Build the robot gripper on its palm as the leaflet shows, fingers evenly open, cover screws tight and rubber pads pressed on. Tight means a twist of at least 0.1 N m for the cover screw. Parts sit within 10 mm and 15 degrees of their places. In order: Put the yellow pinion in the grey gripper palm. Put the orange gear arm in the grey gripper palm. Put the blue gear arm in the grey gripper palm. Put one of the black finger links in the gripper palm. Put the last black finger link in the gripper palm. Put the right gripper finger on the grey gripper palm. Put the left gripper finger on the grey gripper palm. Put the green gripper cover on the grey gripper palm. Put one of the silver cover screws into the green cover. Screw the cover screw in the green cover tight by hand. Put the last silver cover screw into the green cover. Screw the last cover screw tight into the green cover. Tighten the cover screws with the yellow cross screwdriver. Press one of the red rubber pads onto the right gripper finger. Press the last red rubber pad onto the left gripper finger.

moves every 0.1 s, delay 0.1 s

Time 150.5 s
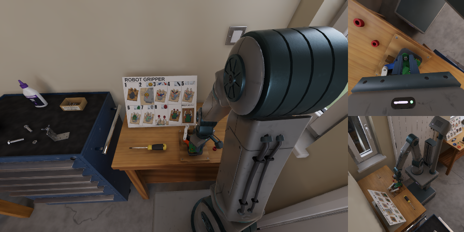C546 R531651340500600500424500435014e530520289

R500500500500496500500
R500500500500475500500
R500500500500453500500
R500500500500442500500
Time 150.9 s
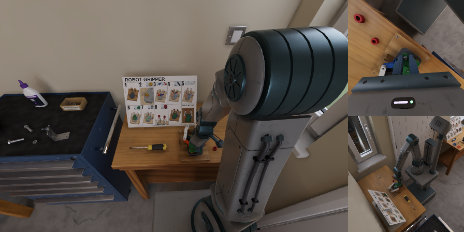C546 R531651340500600500435500424014e531520289

R500500500500440500500
R500500500500440500500
R500500500500441500500
R500500500500441500500
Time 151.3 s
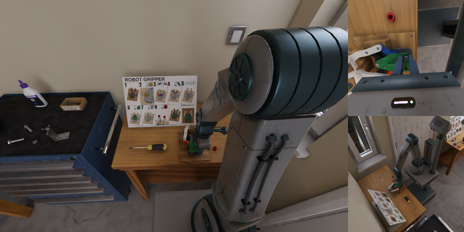C546 R531651340500600500517500402014e532520290

R501500500500440500500
R501500500500440500500
R500500500500440500500
R500500500500441500500
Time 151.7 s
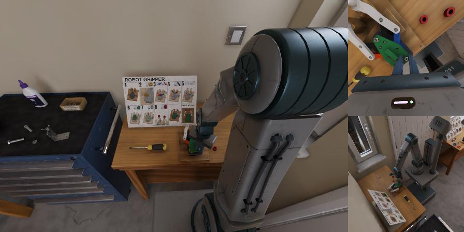C546 R531651340500600500588500452014e534519290

R500500500500441500500
R500500500500440500500
R500500500500440499500
R500500500500441499500
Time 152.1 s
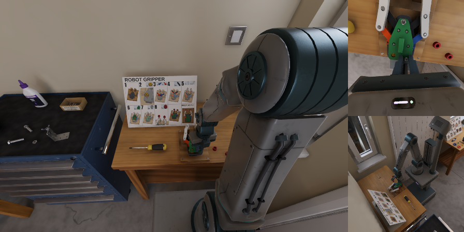C546 R531651340500600500592500539014e535519290

R500500500500441500500
R500500500500440500500
R500500500500440500500
R500500500500441500500
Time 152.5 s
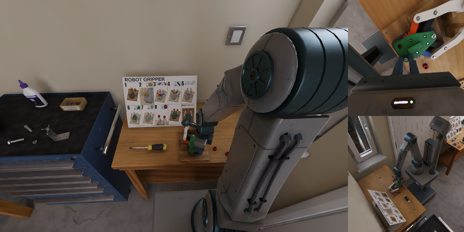C546 R531651340500600500527500596014e537520290

R501500500500441499500
R501500500500440499500
R500500499500440500500
R500500500500441500500
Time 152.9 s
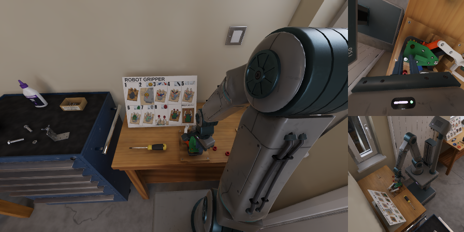C546 R531651340500600500442500581014e539520290

R500500500500445500500
R500502500500465500500
R500503500
R500502500500498500500
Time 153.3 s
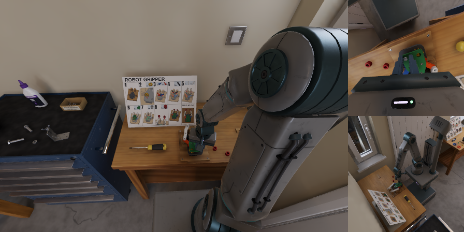C546 R531651340500600500402500520014e540520290

hold
hold
R501501500
R501499500500501500486
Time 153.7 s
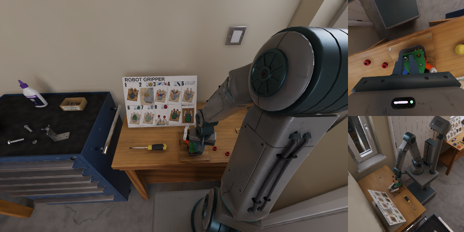C546 R531651340500600500402500518014e540520291

hold
hold
hold
R499500500500504500500
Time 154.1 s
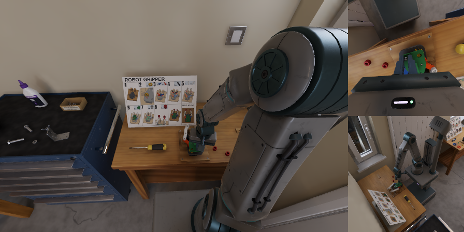C546 R531651340500600500402500519009e540520290

R499500500500525500500
R499500500500548500500
R499500500500558500500
R499500500500559500500
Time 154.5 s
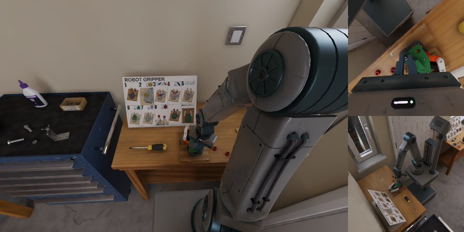C546 R531651340500600500421500562009e539520290

R499500500500560500500
R499500500500560501500
R499500500500560501500
R499500500500560500500
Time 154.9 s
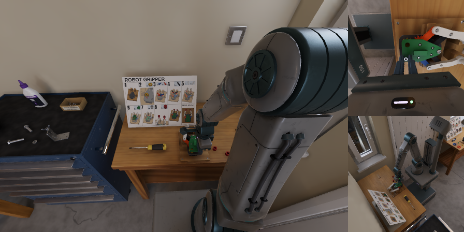C546 R531651340500600500499500600009e538520290

R499500501500560500500
R499500501500560500500
R499500501501559500500
R499500501501559501500
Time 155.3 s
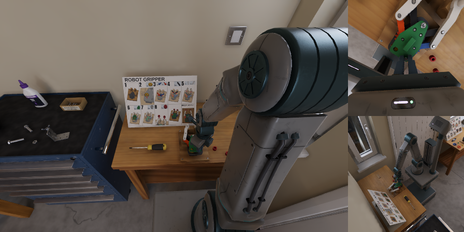C546 R531651340501600500578500563009e536520290

R499500501501560501500
R499500501500560500500
R499500501500560500500
R499500501500560500500
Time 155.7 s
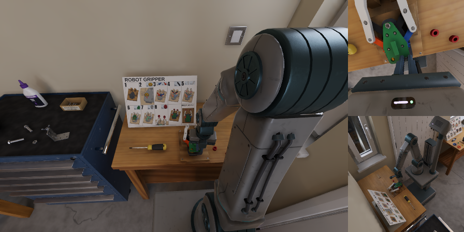C546 R531651340500600500598500479009e534520290

R499500501500560501500
R499500501501560500500
R499500501501559500500
R499500501500559500500
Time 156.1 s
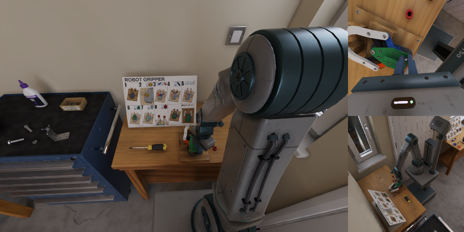C546 R531651340500600500544500410009e533520290

R499500500500560501500
R499500500500560500500
R499500500500560500500
R499500500500556500500
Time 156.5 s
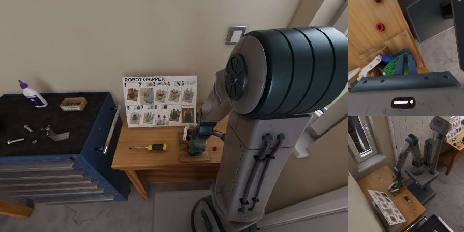C546 R531651340500600500457500410009e531520290

R499500500500535500500
hold
hold
hold
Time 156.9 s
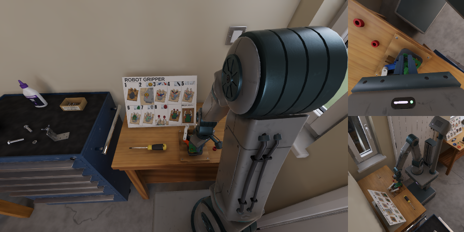C546 R531651340500600500424500435009e530520290

R499500500500500501510
R499500500500500501505
hold
hold
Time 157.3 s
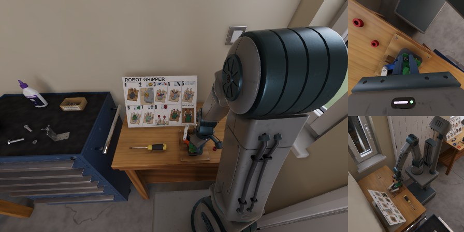C546 R531651340500600500423500436015e530520290

R500500500500486500500
R500500500500462500500
R500500500500446500500
R500500500501441500500
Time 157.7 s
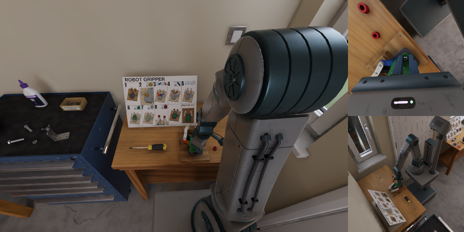C546 R531651340500600500452500412014e531520290

R500500500501440500500
R500500500500440500500
R500500500500441499500
R500500500500441499500
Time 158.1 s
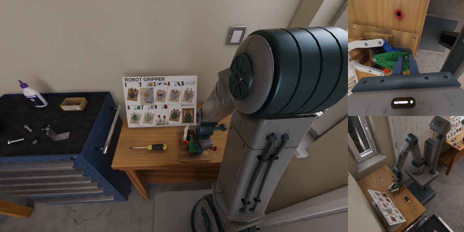C546 R531651340500600500539500408014e532520290

R500500500500440500500
R501500500500440500500
R501500500500441500500
R500500500500441500500
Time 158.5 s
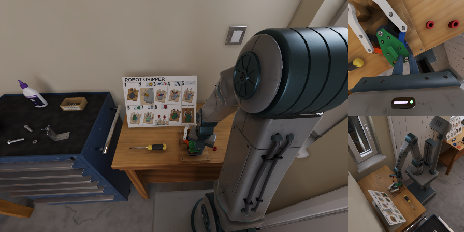C546 R531651340500600500596500473014e534520290

R500500500500440499500
R500500500500440499500
R500500500500441500500
R500500500500441500500
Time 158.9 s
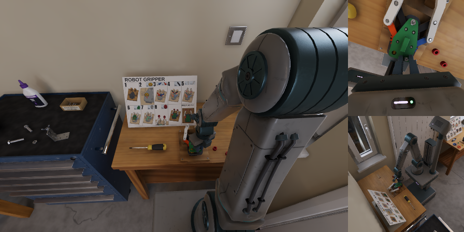C546 R531651340500600500581500558014e535520290

R500499500500440500500
R500499500500440499500
R501500500500441499500
R500500500500441500500
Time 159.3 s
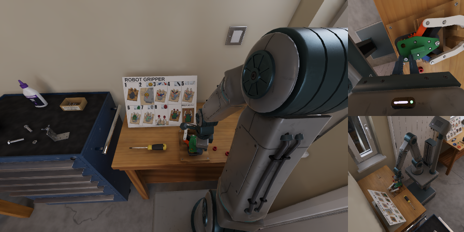C546 R531651340500600500505500600014e537520290

R500500500500440500500
R500500500500440500500
R500500500500441500500
R501500500500441499500
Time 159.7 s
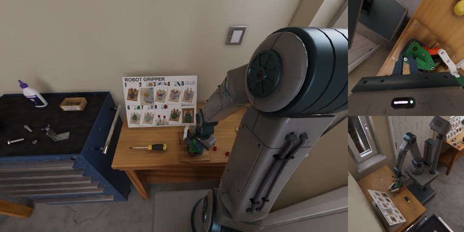C546 R531651340500600500425500566014e539520290

R501500499500454499500
R500500500500477500500
hold
hold
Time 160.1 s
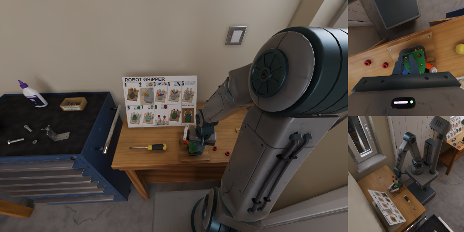C546 R531651340500600500402500518014e540520290

hold
R500500500500501500485
hold
hold
hold
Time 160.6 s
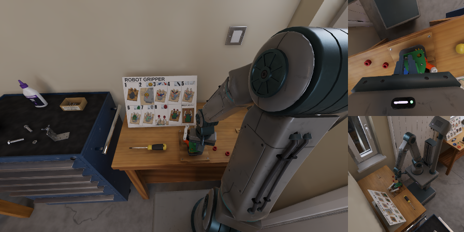C546 R531651340500600500402500519010e540520290

R499500500500513500500
R499500500500537500500
R499500500500554500500
R499500500500559501500
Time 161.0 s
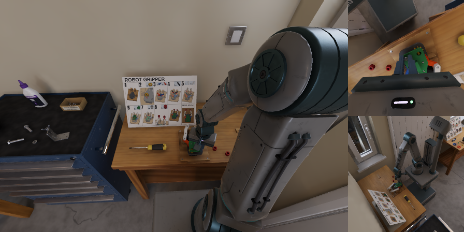C546 R531651340500600500410500543009e539520290

R499500500500559501500
R499500500500560500500
R499500500500560500500
R499500500501560500500
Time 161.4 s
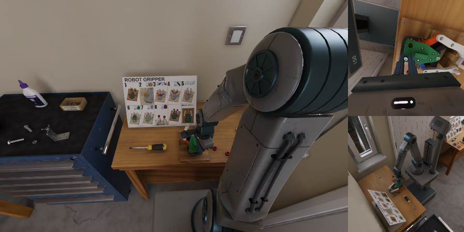C546 R531651340500600500477500597009e538520290

R499500500501560501500
R499500501500559501500
R499500501500559501500
R499500501500560500500
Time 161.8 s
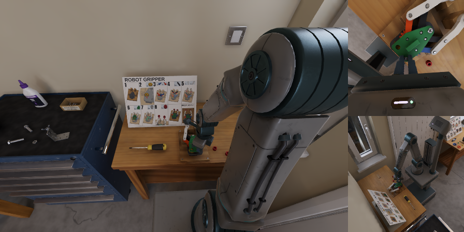C546 R531651340500600500562500579009e536520290

R499500501500560500500
R499500501500559501500
R499500501501559501500
R499500501501560500500
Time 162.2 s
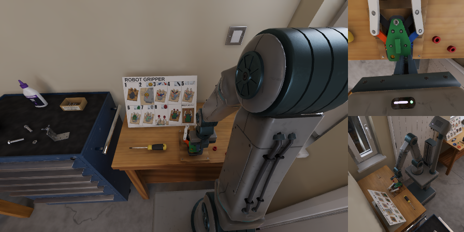C546 R531651340500600500600500501009e535520290

R499500501500560500500
R499500501500560501500
R499500501500560501500
R499500501500559500500
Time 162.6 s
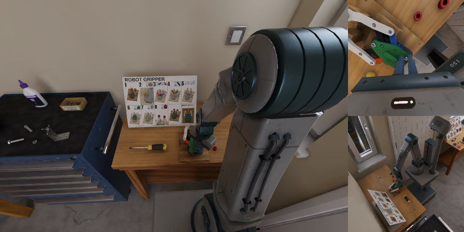C546 R531651340500600500563500422009e533520290

R499500501500559500500
R499500500500560500500
R499500500500560500500
R499500500500560500500
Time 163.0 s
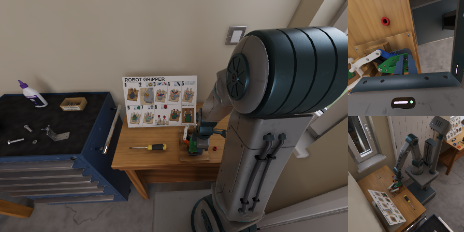C546 R531651340500600500478500402009e531520290

R499500500500546500500
R499500500500522500500
hold
hold
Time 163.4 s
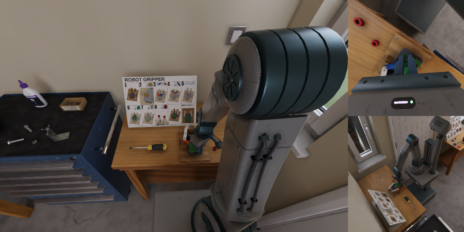C546 R531651340500600500424500435009e530520290

R499500500500500501510
R499500500500500501505
R500500500500495500500
R500500499500474500500
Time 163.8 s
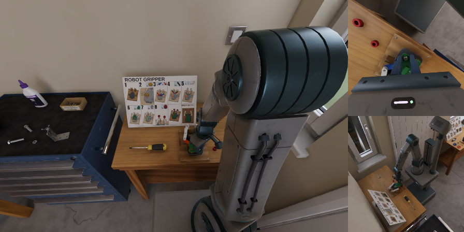C546 R531651340500600500423500436015e530520290

R500500500500452500500
R500500500501443500500
R500500500501441500500
R500500500500440500500
